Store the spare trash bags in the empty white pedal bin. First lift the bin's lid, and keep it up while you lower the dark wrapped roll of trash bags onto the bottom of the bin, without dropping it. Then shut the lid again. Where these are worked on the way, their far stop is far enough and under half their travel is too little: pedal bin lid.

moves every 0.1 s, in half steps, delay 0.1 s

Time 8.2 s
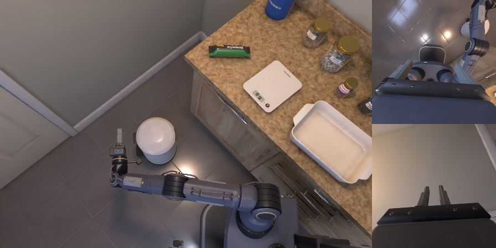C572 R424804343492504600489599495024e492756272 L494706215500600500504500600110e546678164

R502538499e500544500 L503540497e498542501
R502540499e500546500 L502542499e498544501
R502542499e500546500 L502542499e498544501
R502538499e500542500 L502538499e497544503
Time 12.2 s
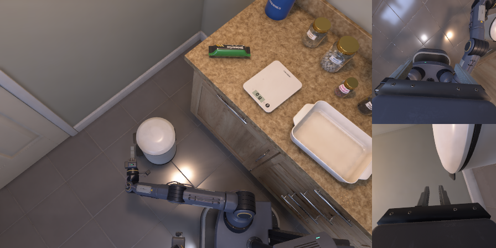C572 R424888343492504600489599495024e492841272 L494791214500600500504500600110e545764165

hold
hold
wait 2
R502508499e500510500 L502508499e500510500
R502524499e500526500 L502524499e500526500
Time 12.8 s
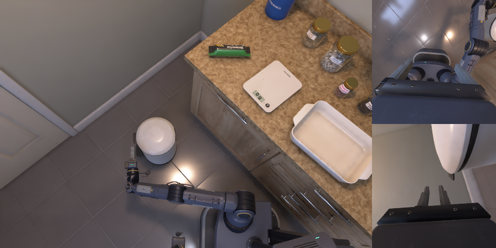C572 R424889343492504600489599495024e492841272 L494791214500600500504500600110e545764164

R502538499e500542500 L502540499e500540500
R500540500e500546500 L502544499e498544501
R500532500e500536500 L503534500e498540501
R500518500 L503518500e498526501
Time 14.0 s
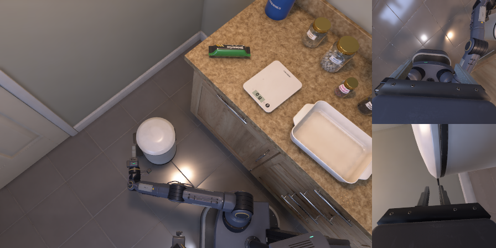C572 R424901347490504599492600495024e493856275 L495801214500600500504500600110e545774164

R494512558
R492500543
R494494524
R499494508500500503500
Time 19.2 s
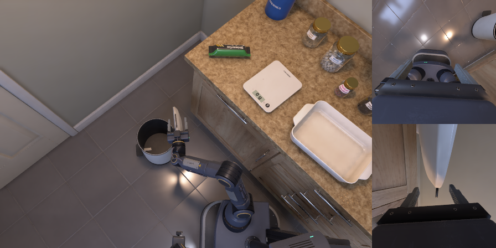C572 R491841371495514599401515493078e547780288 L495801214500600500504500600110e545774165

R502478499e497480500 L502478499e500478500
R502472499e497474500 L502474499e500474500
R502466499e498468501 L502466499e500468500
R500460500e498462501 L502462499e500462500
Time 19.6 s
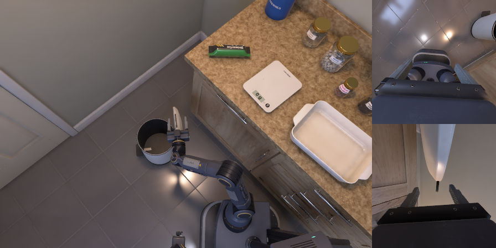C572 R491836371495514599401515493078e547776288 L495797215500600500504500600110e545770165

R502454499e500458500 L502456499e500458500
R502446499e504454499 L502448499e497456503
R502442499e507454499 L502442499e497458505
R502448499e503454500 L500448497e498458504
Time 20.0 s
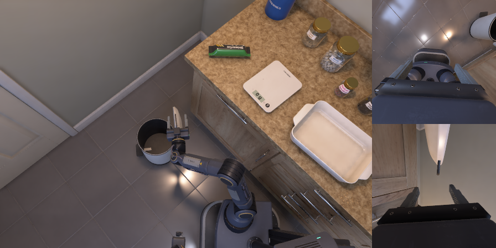C572 R491827371495514599401515493078e548767288 L495787215500600500505500600110e545762165

R502454499e500458500 L502456499e500458500
R502456499e497458500 L502458499e500458500
R502454499e499458498 L502456499e500456500
R502454499e499458498 L502456499e500456500
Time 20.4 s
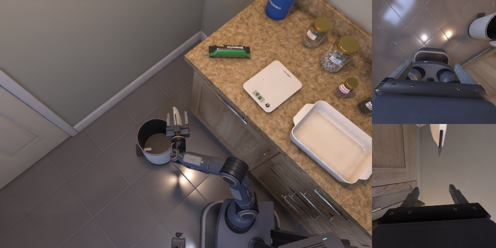C572 R491817371495514599401515493078e549758288 L494777215500600500504500600110e545753165

R502454499e500458500 L502456499e500458500
R502456499e498458501 L502458499e499458498
R500456497e498458501 L502458499e499458498
R500454497e500458500 L502454496e500458500
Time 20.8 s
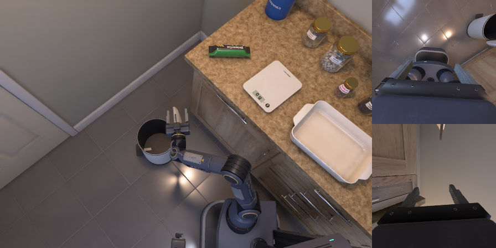C572 R491808371495514599401515493078e549749288 L494768215500600500505500600110e545743165

R502454499e499458498 L503456497e500458500
R503456500e499460498 L502458499e500458500
R502458499e497458500 L502458499e500458500
R502454499e500458500 L502456499e500458500
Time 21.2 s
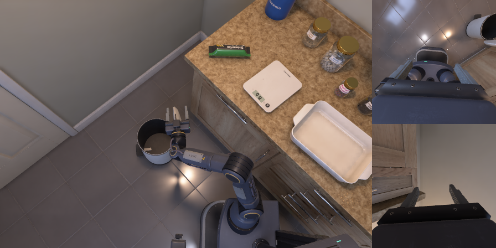C572 R491799371495514599401515493078e549739288 L494759215500600500504500600110e545734165

R500454497e500458500 L502456499e500458500
R502456499e500458500 L500458497e500458500
R502458499e497458500 L502458499e500456500
R502454499e500456500 L503454497e500456500
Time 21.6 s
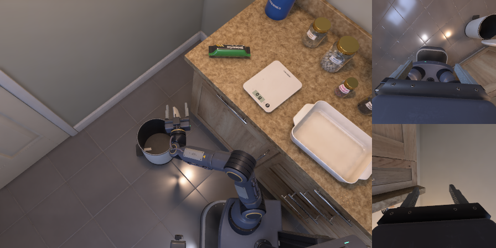C572 R491790371495514599401515493078e549731288 L494750215500600500504500600110e545725165

R502454499e500456500 L503454497e500456500
R502452499e500456500 L503454497e500456500
R502454499e499456498 L502456499e500456500
R502454499e499456498 L502456499e498458501
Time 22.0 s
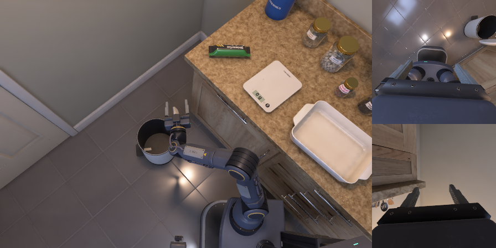C572 R491781371495514599401515493078e549721288 L495741215500600500504500600110e545716165

R502456499e499458498 L502458499e499458498
R500456497e500458500 L502456496e499458498
R502454496e500458500 L502456496e500458500
R503456497e500458500 L502458499e500458500
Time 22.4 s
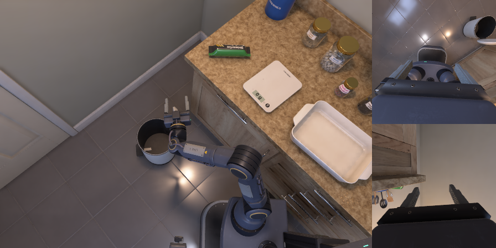C572 R491772371495514599401515493078e548712288 L494732215500600500505500600110e545707165

R502458499e497458500 L502458499e500458500
R502456499e498458501 L502456499e500458500
R502452499e500458500 L503454497e498458501
R502456499e499458498 L503458497e500458500
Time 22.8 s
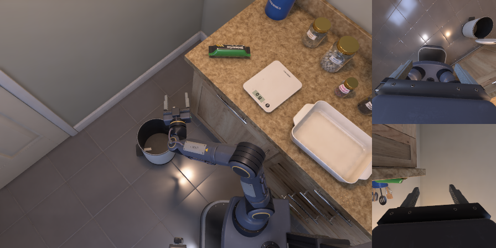C572 R491762371495514599401515493078e548703288 L494723215500600500504500600110e545698165

R502456499e497458500 L503458497e500458500
R503456497e500458500 L502458499e500458500
R503452497e500456500 L502454499e498458501
R502454499e499458498 L503456497e500458500
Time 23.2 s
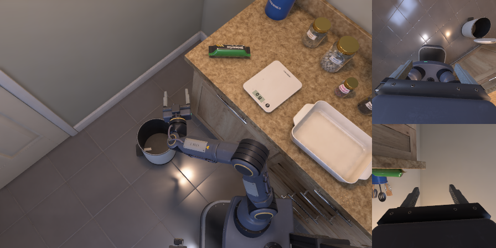C572 R491753371495514599401515493078e549694288 L494714215500600500504500600110e545689165

R502456499e497458500 L502456496e500458500
R500462497e496460501 L502462496e500458497
R500466497e493462501 L502468499e502456496
R503472497e493468501 L502474499e502464496
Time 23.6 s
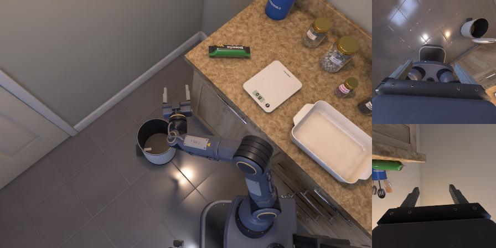C572 R491746371495514599401515493078e548685288 L494706214500600500504500600110e545680165

R504480499e496478501 L503480497e500476497
R502488499e499490498 L503488497e499490498
R500492497 Le498496501
hold
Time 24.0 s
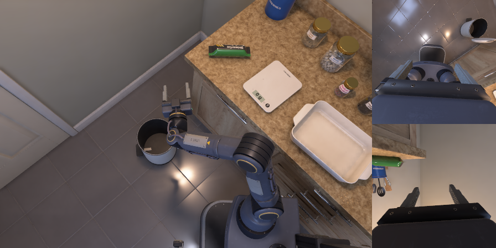C572 R491741371495514599401515493078e547680288 L494701215500600500505500600110e545674164

hold
R506496500498502501500
R520494512492510506500
R536494524485520513500
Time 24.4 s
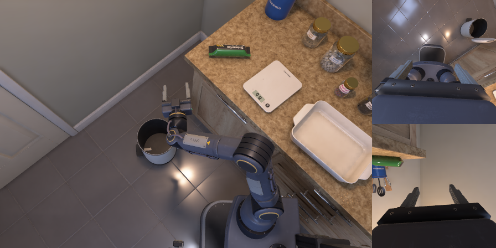C572 R491741371496514599401514494078e547680288 L494701215500600500504500600110e545674164

R544494528480524517500
R543494526476524518500
R541494523476522518500
R541492523477524519500
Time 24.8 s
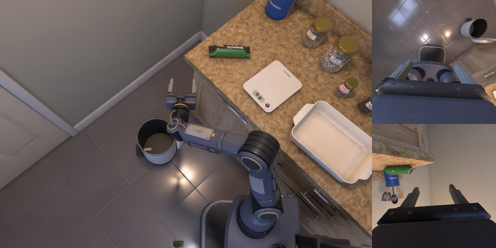C572 R499740377509528596400504508078e551679289 L494701215500600500504500600110e545674164

R539494522478522521500
R539496522478522521500
R538496520478520521500
R538498520478520521500
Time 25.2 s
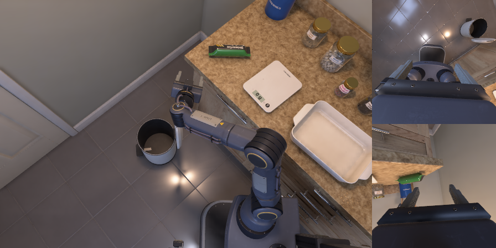C572 R506740381517543589403493522078e555678291 L494701215500600500504500600110e545674164

R541498521480522522500
R542496522480522522500
R542496522481522524500
R542496522481522524500
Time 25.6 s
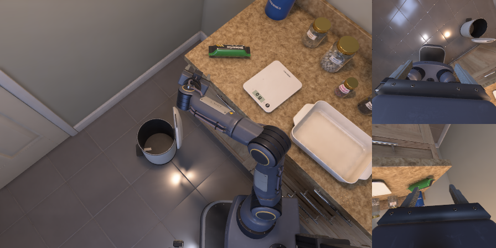C572 R515739387523561576410482541078e558679293 L494701215500600500504500600110e545674164

R542496522481522524500
R543496524482520523500
R545498522484522524500
R546498524482522525500
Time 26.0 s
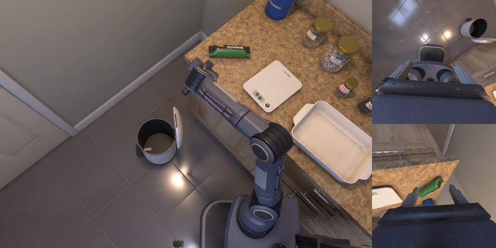C572 R523739392522575563422474557078e560679295 L494701215500600500504500600110e545674164

R543498524484522524500
R545500525485522526500
R545500525485522526500
R546498524485520526500
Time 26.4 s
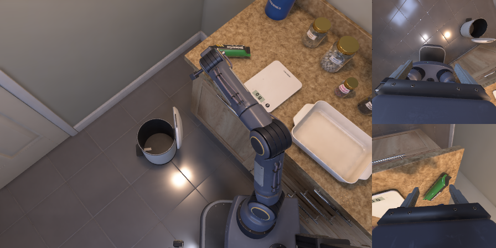C572 R533740398516585550438469572078e560681299 L494701215500600500504500600110e545674164

R547498525485520526500
R550500526485522526500
R550502526486522527500
R547502525486520527500
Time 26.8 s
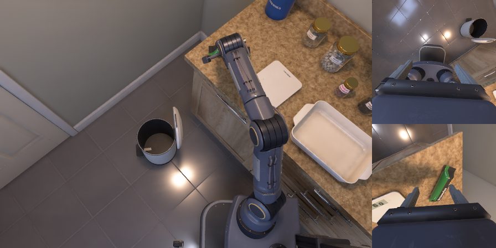C572 R543740404506592538457468584078e560685305 L494701215500600500504500600110e545674164

R549502527486520527500 L502498496
R548504530488520529500
R548504533489518530500
R547504534490516532500
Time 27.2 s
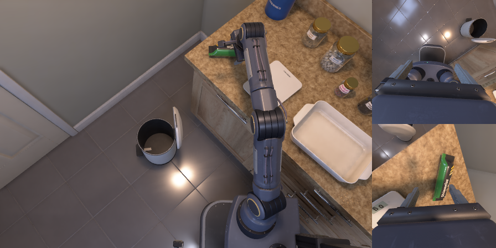C572 R552741410492595529476470593078e563691315 L494701214500600500504500600110e545674164

R550506534490514532500
R557506533491514533500
R566506528493514535500
R565502521496512532500
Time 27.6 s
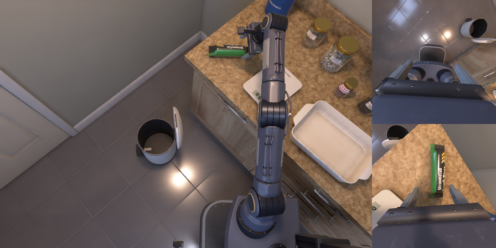C572 R563742418473593523494474596078e573702327 L494701214500600500504500600110e545674164

R542498509498506520500
R516498500
R500496497501500502500
R500498497
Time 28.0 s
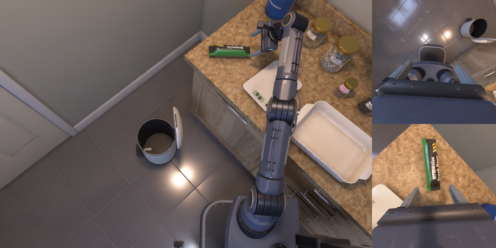C572 R572743421460589523502476597078e582710332 L495701214500600500504500600110e545674164

hold
hold
R494520502498498504500
R488542507496498508500
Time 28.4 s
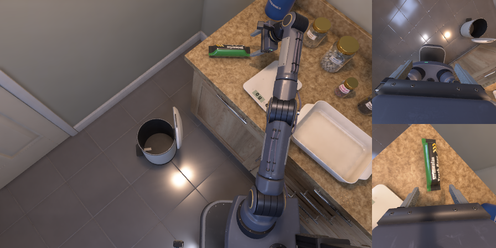C572 R572743421460588523503476597078e582709331 L494701214500600500505500600110e545674164

R485556513495496509500
R483554511495496509500 L502498499
R485554510496498511500
R485548507496498511500
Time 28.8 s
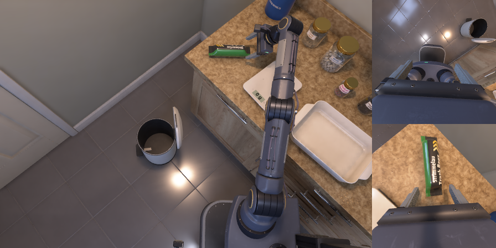C572 R569753423454587519502479598078e583716335 L494701215500600500504500600110e545674164

R491530502
hold
hold
hold
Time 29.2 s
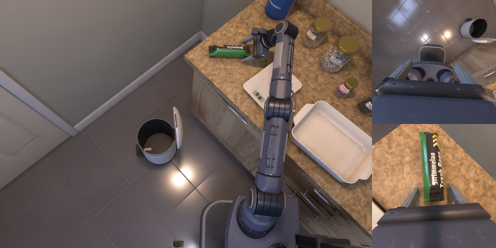C572 R567760425450585517502481598078e584720337 L494701215500600500504500600110e545674164

hold
hold
R503500497
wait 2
R502498496
